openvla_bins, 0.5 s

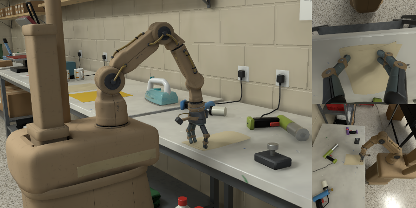R 158 141 1410, 9 96 26, -51 -18 84, 59, tips 0 -37 122, 10 34 122, -10 37 123. Camera 445, -4 -98 -20

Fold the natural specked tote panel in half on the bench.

125 127 131 127 126 127 190 128 119 128 128 138 127 128 133 128
